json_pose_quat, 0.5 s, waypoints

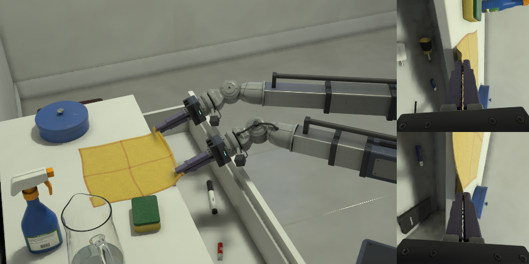R 898 203 190, 67 66 -33, 24 23 94, 2. L 753 352 190, 67 66 -33, 23 23 94, 2. Camera 223 1296 1124, 36 -72 -60, -90 -43 -3
{"right": {"position": [0.898, 0.203, 0.190], "rotation": [0.222, 0.317, 0.751, 0.534], "gripper": 0.002}, "left": {"position": [0.753, 0.352, 0.190], "rotation": [0.224, 0.314, 0.752, 0.534], "gripper": 0.002}}

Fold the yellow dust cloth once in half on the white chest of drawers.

{"right": {"position": [0.886, 0.193, 0.260], "rotation": [0.267, 0.279, 0.664, 0.640], "gripper": 0.000}, "left": {"position": [0.743, 0.339, 0.259], "rotation": [0.266, 0.279, 0.664, 0.641], "gripper": 0.001}}
